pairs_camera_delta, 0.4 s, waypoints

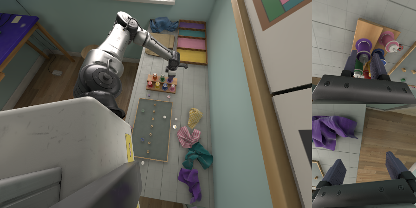R 194 562 496, 0 36 93, 20 91 -35, 94. L 118 -225 844, 0 36 93, -6 93 -36, 34. Head 79 69. Camera 815, 0 -36 -93

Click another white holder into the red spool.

R: position x=+0 y=+1 z=+0 | L: position x=+0 y=+8 z=-35
